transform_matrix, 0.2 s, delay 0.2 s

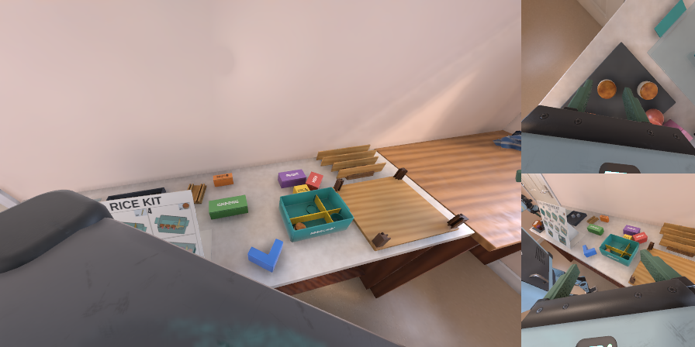R 391 -294 1245, 23 83 -50, 97 -26 1, 110. L -67 881 923, 12 25 -96, 90 -44 0, 54. Base. Camera 93 30 1445, 68 26 -68, 36 -93 0
right matrix: 0.127 0.965 0.228 0.391 0.486 -0.261 0.834 -0.294 0.865 0.005 -0.502 1.245; gripper: 0.110
left matrix: 0.419 0.899 0.123 -0.067 0.865 -0.437 0.247 0.881 0.276 0.003 -0.961 0.923; gripper: 0.054
base: 0.000 0.000 0.000

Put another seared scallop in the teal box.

right matrix: 0.127 0.965 0.228 0.391 0.486 -0.261 0.834 -0.295 0.865 0.005 -0.502 1.245
left matrix: 0.420 0.899 0.121 -0.068 0.865 -0.437 0.247 0.877 0.275 0.001 -0.962 0.916
